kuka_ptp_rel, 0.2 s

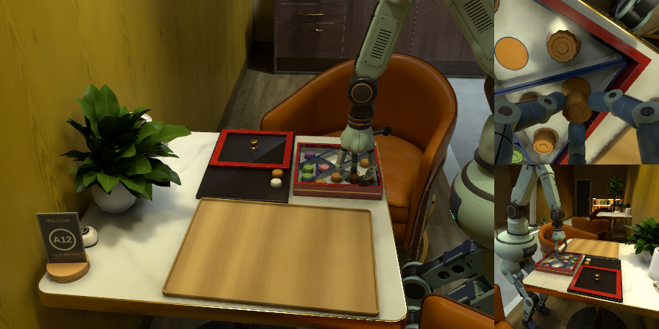R joints -2 19 136 0 15 -97, 305 14 806, 0 0 -100, -17 99 0, 25, tips 0 -20 146, 18 11 146, -18 10 146. Torso joints 230. Base. Camera 216 1231 1538, 26 -82 -50, -96 -29 -2

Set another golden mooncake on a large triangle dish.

PTP_REL {A1 -0.04, A2 0.08, A3 0.02, A4 -0.06, A5 -0.12, A6 0.10}
GRIP(10.3)
